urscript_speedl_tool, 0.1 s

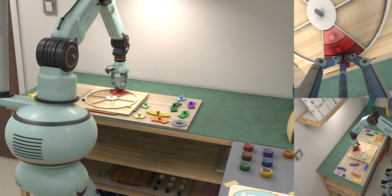R -127 692 1914, 0 100 0, -32 0 95, 7, tips 0 -11 146, 11 6 146, -10 6 146. Base. Camera 734, 1 36 93, 100 -2 0

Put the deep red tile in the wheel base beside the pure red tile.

speedl(in_tool([-0.001, 0.001, 0.015, 0.00, 0.00, 0.00]), a=5)
rq_move(255)
set_thumb([0.000, -0.086, 0.043])
set_index([0.111, 0.074, 0.063])
set_middle([-0.103, 0.068, 0.065])
set_base([0.000, 0.000, 0.00])
